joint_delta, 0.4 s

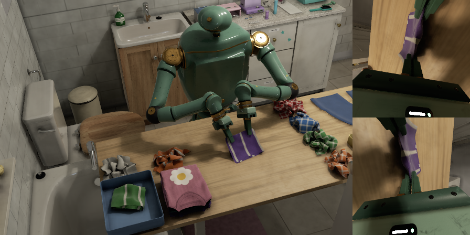R joints 65 34 -62 121 70 -100 0, 526 -78 72, 52 28 -81, 81 14 57, 4. L joints 68 18 -70 118 72 -128 41, 506 21 75, 58 -8 -81, -81 -14 -57, 3. Torso joints 239. Base. Camera 1736 -584 1243, -77 16 -62, 26 96 -7

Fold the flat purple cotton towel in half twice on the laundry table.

R451527488557426520517501 L469499461536449480542501 B500500500
